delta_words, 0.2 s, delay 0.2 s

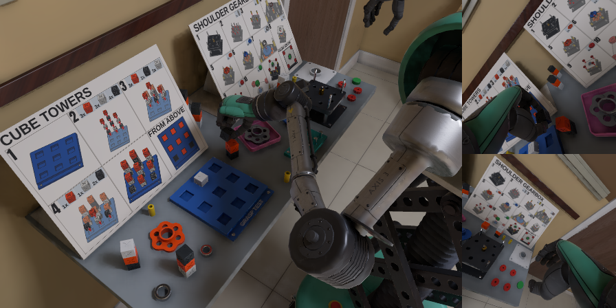R 415 485 987, -7 100 7, -74 -10 66, 40, tips 15 19 124, 21 74 125, 4 74 125, -12 75 122, -27 77 109. L 0 615 695, -31 95 6, 76 28 -58, 10, tips 15 -29 124, 16 -63 125, 7 -43 65, -10 -41 58, -22 -41 53. Camera 1519, 1 71 70, 100 -1 0

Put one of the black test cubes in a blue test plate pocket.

R right 0 tipaway 0 open 1t500500500i500500500m500500500r500500500l500500500 L left 29 down 41 near 45 tipnear 1 tipleft 3 close 10t501486497i502513496m500499498r500499498l500499498
